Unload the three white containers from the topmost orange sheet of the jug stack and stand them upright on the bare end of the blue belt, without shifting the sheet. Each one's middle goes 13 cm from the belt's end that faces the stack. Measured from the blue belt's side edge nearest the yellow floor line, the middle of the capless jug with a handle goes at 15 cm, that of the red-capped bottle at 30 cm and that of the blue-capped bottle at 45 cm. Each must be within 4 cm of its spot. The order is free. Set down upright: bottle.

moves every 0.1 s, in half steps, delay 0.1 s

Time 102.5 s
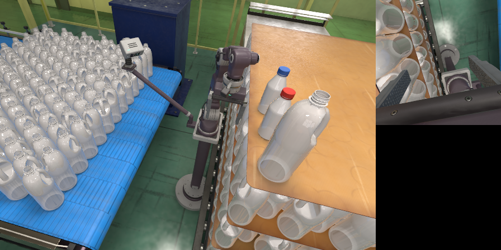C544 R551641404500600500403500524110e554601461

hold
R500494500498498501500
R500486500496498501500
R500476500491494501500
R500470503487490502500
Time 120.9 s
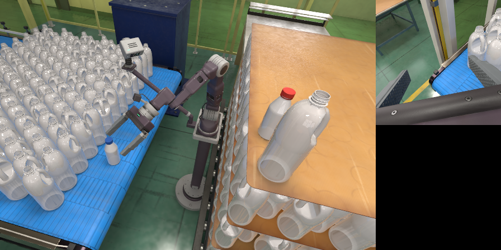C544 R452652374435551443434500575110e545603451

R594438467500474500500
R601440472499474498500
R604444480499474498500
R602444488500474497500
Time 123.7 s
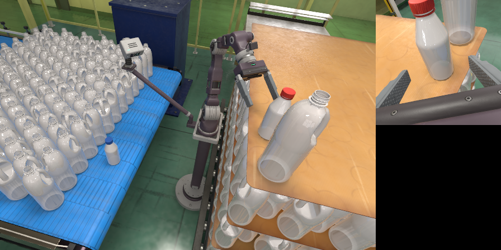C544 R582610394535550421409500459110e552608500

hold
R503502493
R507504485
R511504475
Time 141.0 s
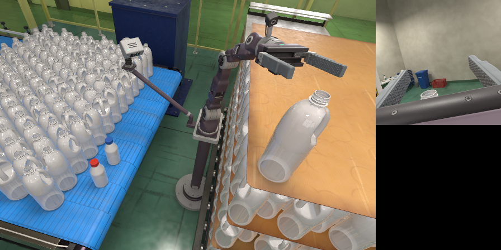C544 R575549342519479404402500480110e556602455

R532500507500492500500
R514502502
R506502501500498500500
hold
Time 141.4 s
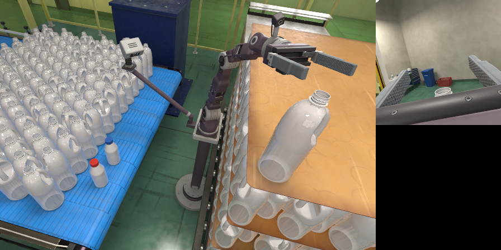C544 R580549343524479405403500476110e557602455

hold
hold
R500502497500500500493
R501506494503500500500
R503514488
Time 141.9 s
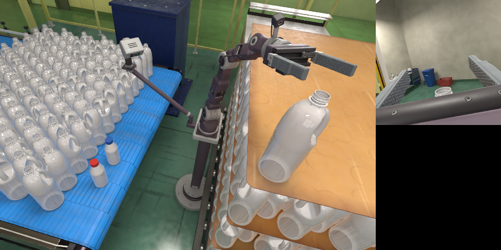C544 R581549343524480405403500476103e557602455

R504520485506500501493
R507528478507500503500
R507532475507500503493
R509534471508500501500
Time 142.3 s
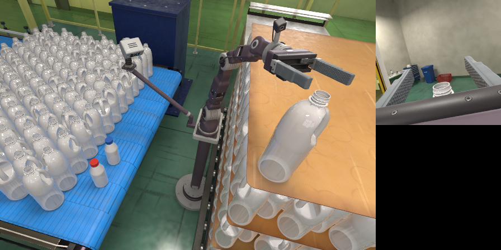C544 R582554339524484404403500476089e557602453

R507530473508500501493
R507522478507500503500
R504518482504500502493
R502512489503500500500
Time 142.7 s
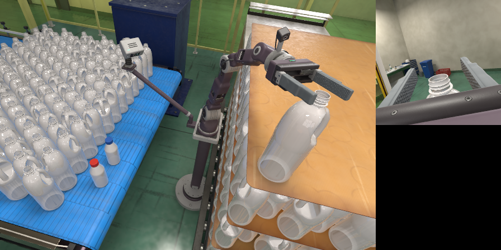C544 R583559334524488404403500476075e558603449

R501508492503500500497
hold
hold
hold
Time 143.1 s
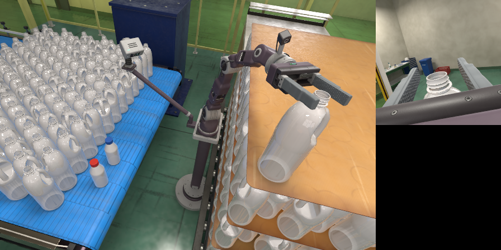C544 R583560333524489404403500476072e558603448

R500500500500500500492
hold
R500500500500500500492
hold
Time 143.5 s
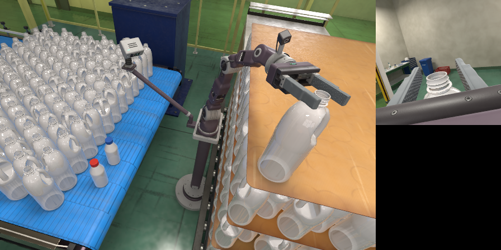C544 R583560333524490404403500476056e558603448

R501500502500500500492
hold
R500500500500500500492
hold
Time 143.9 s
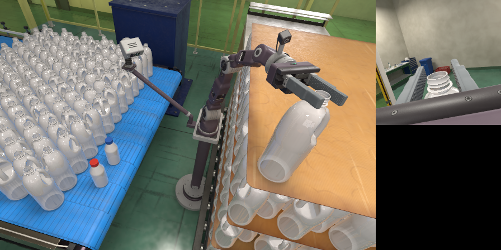C544 R583560333524489404403500476040e558603448

R500500500500500500492
R500500500
R500500500500500500492
hold
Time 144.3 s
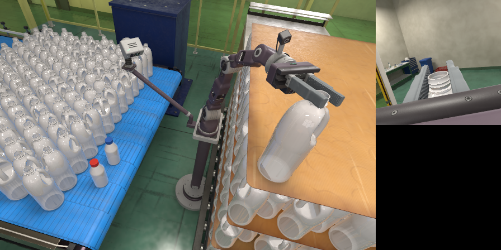C544 R583560333524490404403500476031e558603448

hold
hold
R500500500500500500492
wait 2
R500490500
R497480502
R487468507500502500500
R474460509500506500500
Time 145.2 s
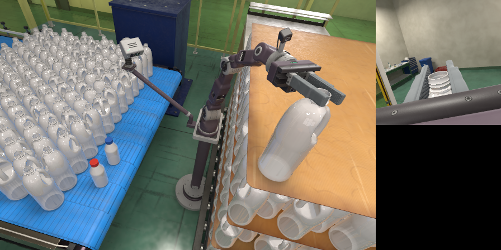C544 R583558333524490404403500476030e559603447

R454462511500512500500
R433468513497516500500
R419480514497520500500
R412492514500522500500
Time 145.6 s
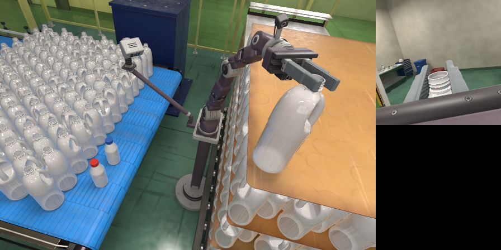C544 R575551336518490402402500482030e559604444

R410500512500522500500
R409504511500522500500
R410506508500520500500
R410508505502520499500
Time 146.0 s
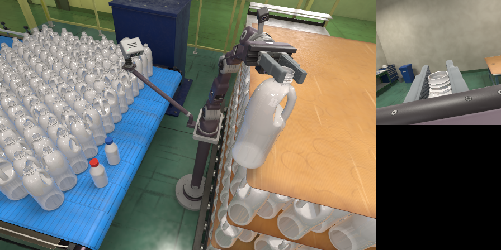C544 R555551338502489401400500498030e555603450

R410510501502520499500
R410514498502520499500
R410516495500520500500
R415518494500520500500
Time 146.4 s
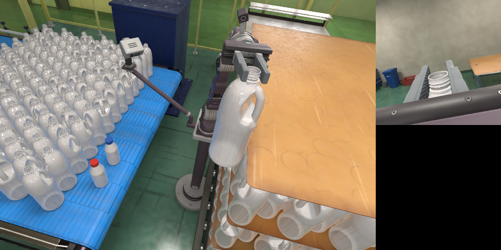C544 R537553339489489401401500511030e553602450

R417524493500518500500
R415530492500518500500
R415530492500516500500
R417530490502516499500
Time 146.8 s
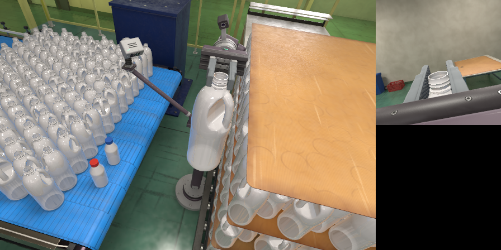C544 R522557338479489403402500521030e552602451

R419532489502516499500
R422536487500516500500
R424538486500514500500
R425538485500514500500
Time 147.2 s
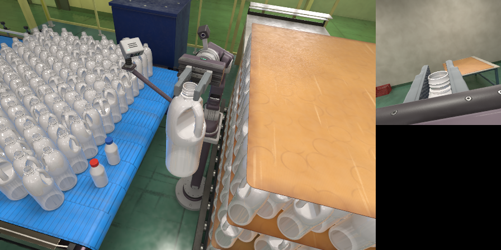C544 R506564336469489406405500531030e550603448

R424540486502514499500
R429540490500514500500
R428542492500514500500
R428544495500514500500
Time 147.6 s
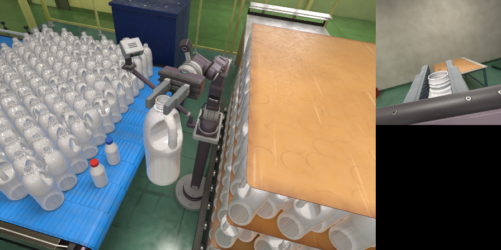C544 R490573333459489409409500541030e547604442

R426546496502514499500
R427546498502514499500
R428546500500512500500
R428548500500512500500
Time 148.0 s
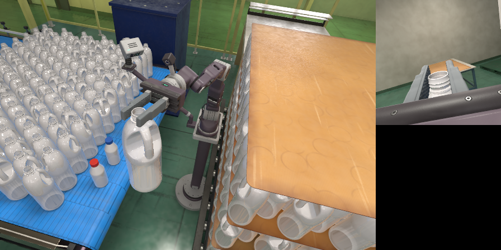C544 R477581333452490413412500548030e546606438

R428548500500512500500
R427550501500514500500
R429550504500514500500
R433550506500512500500
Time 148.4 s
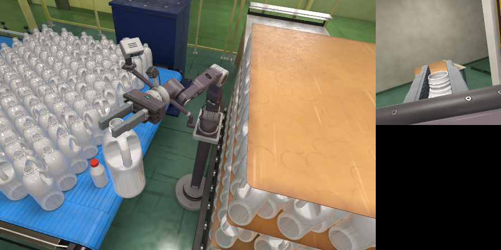C544 R461592333445489417417500556030e542610430

R433552509502512499500e484520464
R429554511502512499500
R430554513500512500500
R432554514500512500500
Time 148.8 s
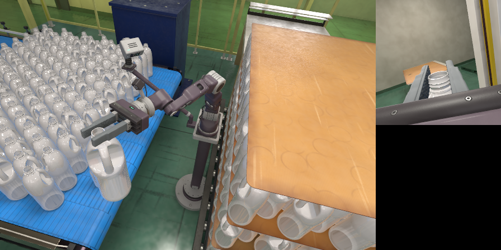C544 R447602335438490422422500562030e538614424

R436556517500512500500
R438556517500512500500
R438558520500512500500
R440558519500512500500
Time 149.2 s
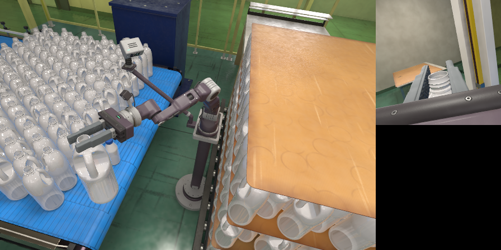C544 R434613338432489427427500568030e533619418

R441558520502512499500
R442558519502512499500
R441558520500512500500
R441560520500512500500
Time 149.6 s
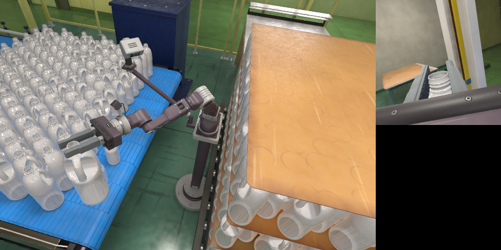C544 R424623342428490432431500573030e529624414

R444560521500512500500
R447562523502512499500
R449564524500510500500
R450566523499510498500e471548474
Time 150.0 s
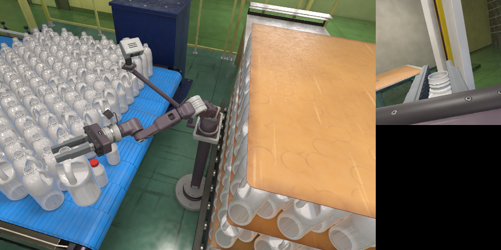C544 R412637347422489438438500579030e521634407

R455568523499510498500
R459570525502510499500
R461572525502510499500
R463574524500508500500
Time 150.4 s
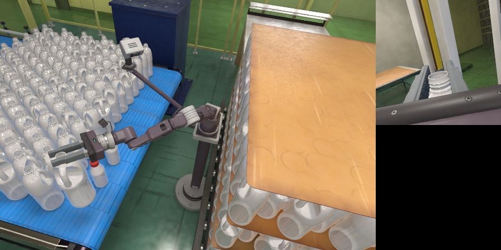C544 R403651352418490443443500582030e515643403

R469578522500508500500
R473580517500506500500
R476580515502506499500
R477580512502506499500
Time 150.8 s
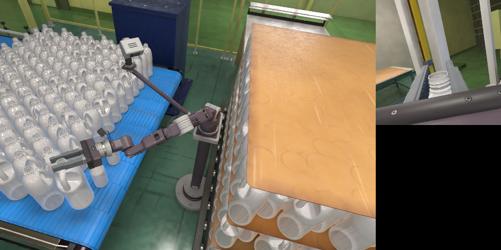C544 R397664356416489447447500585030e511651401

R483574507
R487570507
R490556507500502500500
R493546505
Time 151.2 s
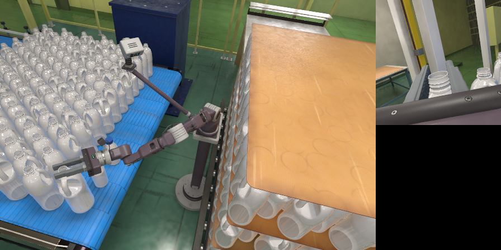C544 R393681358414490449449500586030e506664399

R497532502
R500520503
R498510501
hold
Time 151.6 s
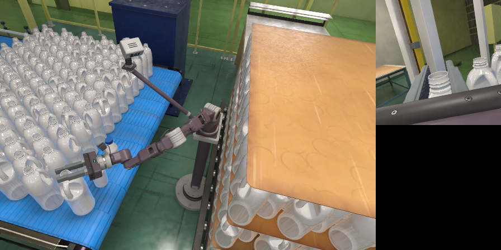C544 R393686358414489450450500586030e505667399

hold
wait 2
R503502500e504506495
R503506500
R500508500
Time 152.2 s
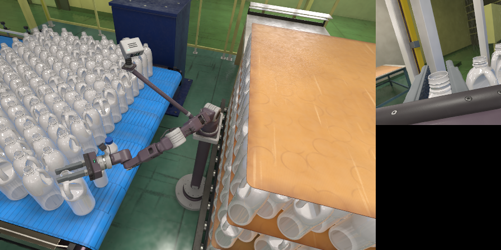C544 R393687358414490450450500586030e505667399

R500512500
R500514500
R500514497
R499512498
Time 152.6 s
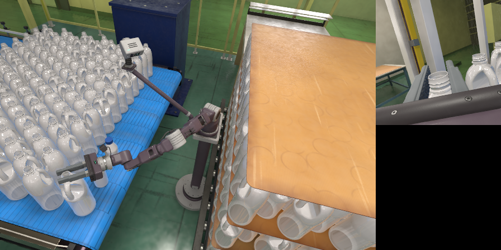C544 R393689359414490450450500586030e505669398

R500512500
R500510500
hold
R500504500
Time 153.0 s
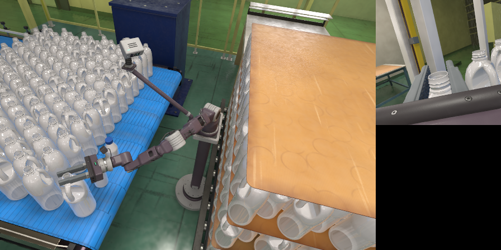C544 R393692358414490450450500586030e505671398

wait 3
R500500500500500500540
R500500500500500500540
R500500500500500500540
R500500500500500500540
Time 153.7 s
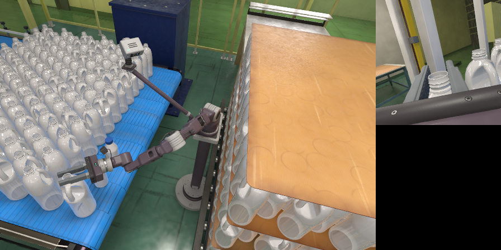C544 R393692358414490450450500586030e505671398

R500500500500500500540
R500500500500500500540
R500500500500500500540
R500500500500500500540
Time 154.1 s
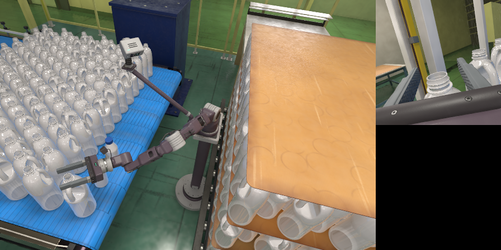C544 R393692358414490450450500586070e505671398

hold
hold
hold
hold
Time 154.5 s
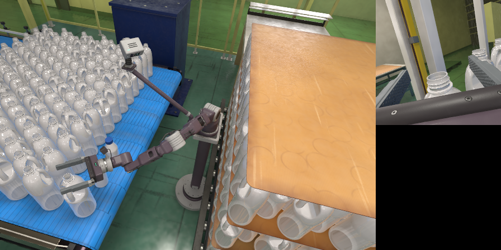C544 R393692358414490450450500586110e505671398

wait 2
R507496503
R516492508
R526484516
R533474523
R545462529
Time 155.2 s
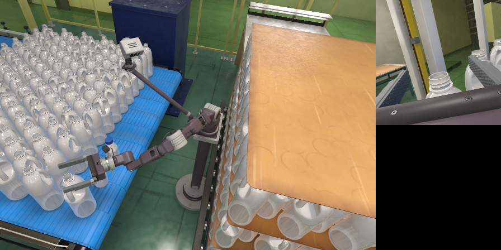C544 R396690360414490450450500586110e509666397

R552452532
R555444532
R552440532
R549436531
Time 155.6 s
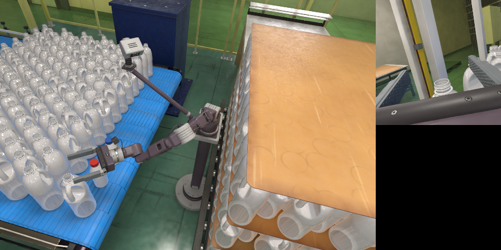C544 R407680366414490450450500586110e518652397

R545432529
R540436525
R535442522e538448519
R528452519e532458517
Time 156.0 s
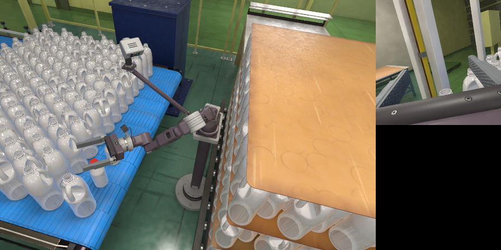C544 R416668372414490450450500586110e526639401

R522460514e526466516
R514470510
R510480503
R504488502
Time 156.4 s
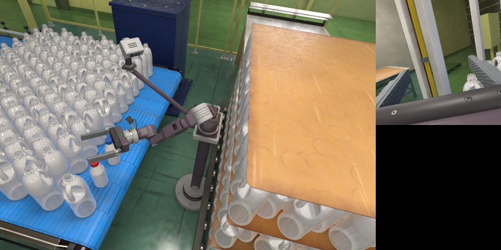C544 R420661374414490450450500586110e530633404

hold
hold
hold
hold
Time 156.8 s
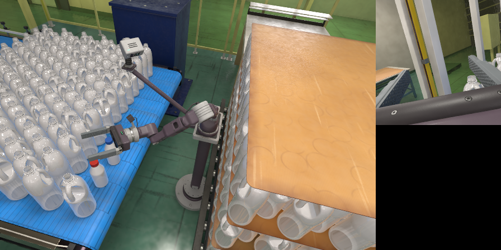C544 R421660375414490450450500586110e530633404

hold
hold
hold
hold
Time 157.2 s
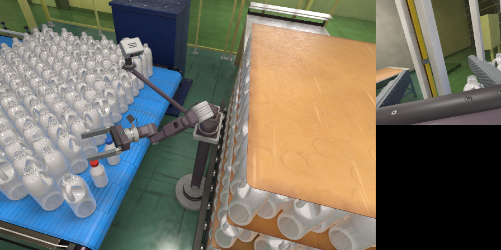C544 R421660375414490450450500586110e530633404

hold
hold
hold
hold
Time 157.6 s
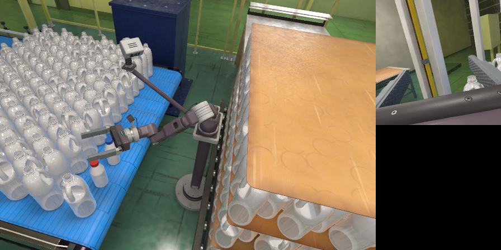C544 R421660375414490450450500586110e530633404

done
